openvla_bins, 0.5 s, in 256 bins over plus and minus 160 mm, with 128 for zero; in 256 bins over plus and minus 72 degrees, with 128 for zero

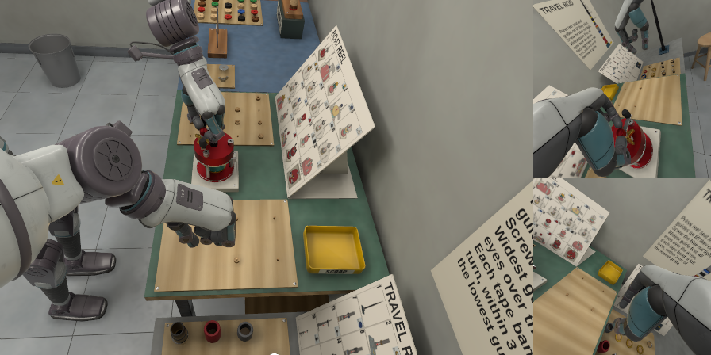R -106 108 594, -8 62 78, 100 0 10, 11, tips 22 36 153, 23 80 155, 9 55 92. L -147 -107 819, -8 62 78, -69 -60 41, 8, tips 23 -37 132, 26 -77 135, 9 -55 81. Base. Camera 728, 8 -62 -78

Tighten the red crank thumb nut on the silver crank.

128 128 128 128 128 128 24 128 128 128 128 128 128 128 128 128 127 128 128 131 114 111 22 128 128 129 128 126 128 128 128 135 128 128 128
